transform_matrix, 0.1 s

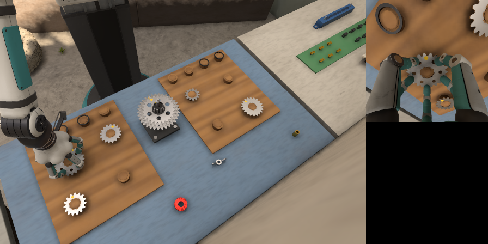R 595 -215 37, 0 0 -100, 98 18 0, 64, tips 0 -40 147, 38 -13 146, 24 32 147, -23 32 146, -38 -11 147. Base. Camera 942 21 770, -43 20 -88, 33 94 5
matrix: -0.182 0.983 0.003 0.595 0.983 0.182 -0.004 -0.215 -0.005 0.002 -1.000 0.037; gripper: 0.064; thumb: 0.000 -0.040 0.147; index: 0.038 -0.013 0.146; middle: 0.024 0.032 0.147; ring: -0.023 0.032 0.146; little: -0.038 -0.011 0.147
base: 0.000 0.000 0.000

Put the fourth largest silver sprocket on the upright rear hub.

matrix: -0.147 0.989 0.002 0.594 0.989 0.147 0.004 -0.217 0.004 0.002 -1.000 0.035; gripper: 0.065; index: 0.038 -0.012 0.147; middle: 0.024 0.033 0.147; ring: -0.024 0.033 0.147; little: -0.040 -0.013 0.147
